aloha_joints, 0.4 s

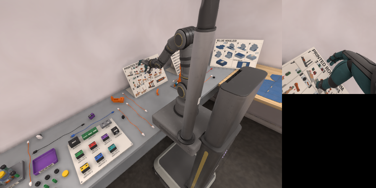R joints 17 6 5 133 -26 -33 11, 539 -46 285, 58 -4 -81, 81 11 57, 58, tips 13 4 105, 20 75 105, 5 75 106. Torso joints 584. Base. Camera -259 520 785, 66 -42 -62, -61 -78 -11
[0.301, 0.113, 0.081, 2.316, -0.456, -0.584, 0.197, 0.73, 0.013, 0.004, 0.105, 0.020, 0.075, 0.105, 0.005, 0.075, 0.106, 0.584, 0.000, 0.000, 0.000]

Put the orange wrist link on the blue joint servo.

[0.115, 0.283, 0.154, 2.279, 0.177, -0.655, 0.034, 0.73, 0.013, 0.004, 0.105, 0.020, 0.074, 0.105, 0.005, 0.075, 0.106, 0.584, 0.000, 0.000, 0.000]
